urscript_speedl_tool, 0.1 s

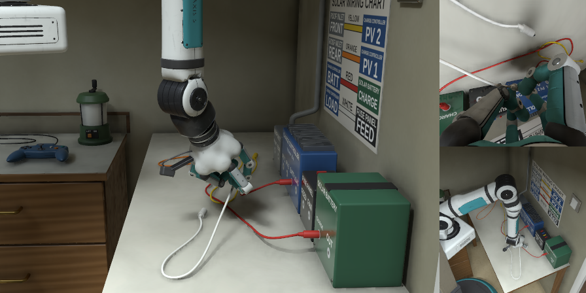R 29 371 992, 37 82 43, 54 -57 62, 25, tips 0 28 100, 26 -8 108, 12 12 145, -12 13 146, -25 -8 109. Base. Camera 456, 0 28 96, 100 0 0

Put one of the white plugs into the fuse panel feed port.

speedl(in_tool([-0.069, 0.062, 0.018, 0.01, -0.70, 1.01]), a=5)
rq_move(238)
set_thumb([0.000, 0.000, 0.000])
set_index([0.000, 0.000, 0.000])
set_middle([0.000, 0.000, 0.000])
set_ring([0.000, 0.000, 0.000])
set_little([0.000, 0.000, 0.000])
set_base([0.000, 0.000, 0.00])
